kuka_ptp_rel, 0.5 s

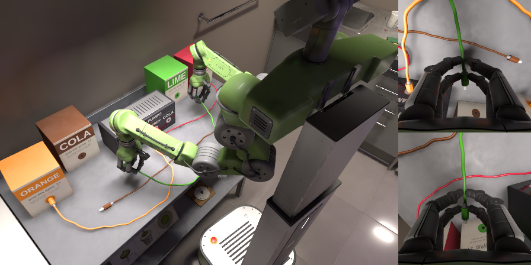R joints -19 9 76 21 126 142 60, 540 -35 98, -6 0 -100, 12 99 0, 1, tips 19 -9 147, 18 9 147, -18 14 146, -18 -13 146. L joints 38 -33 92 57 113 155 5, 365 424 91, 0 1 -100, -34 94 1, 2, tips 19 7 148, 18 -11 147, -18 -13 146, -18 14 146. Torso joints 704. Base. Camera -302 657 1025, 52 -44 -73, -61 -79 4

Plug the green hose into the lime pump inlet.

R: PTP_REL {A1 -1.62, A2 7.91, A3 -11.30, A4 -1.46, A5 5.54, A6 -8.60, A7 -7.37}
R: GRIP(0.0)
L: PTP_REL {A1 -10.07, A2 1.71, A3 -6.08, A4 2.66, A5 3.05, A6 -3.37, A7 0.62}
L: GRIP(0.0)
